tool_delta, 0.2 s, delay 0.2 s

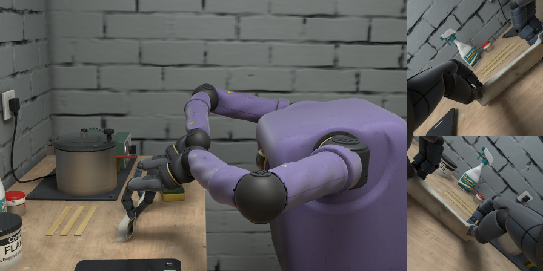R -163 446 1310, -35 94 -4, -93 -35 -9, 0, tips 17 28 105, 26 39 106, 7 39 106. L -163 444 1154, -34 94 2, 94 34 -7, 0, tips 17 -32 106, 26 -42 107, 7 -42 107. Camera 517, 0 22 98, 100 -1 0

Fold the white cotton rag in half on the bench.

R503447514500500500500t503531486i500482487m500490494 L505553514500500500500t504467482i500521486m500513493
